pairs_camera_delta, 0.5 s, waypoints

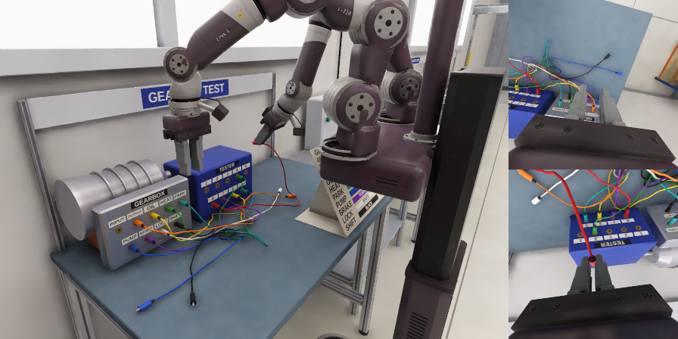R 22 -103 1091, -51 62 60, -55 31 -78, 12. L -144 -5 719, 1 93 36, -61 29 -74, 25. Base. Camera 1431, 0 -93 -36

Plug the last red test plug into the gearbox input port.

R: position x=-93 y=+94 z=-110 rotation rx=-1.1 ry=+5.4 rz=+1.0 grip=-12 | L: position x=+0 y=+0 z=+0 rotation rx=+0.1 ry=+0.0 rz=+0.0 | base forward=+0 left=+2 turn_left=+0.0
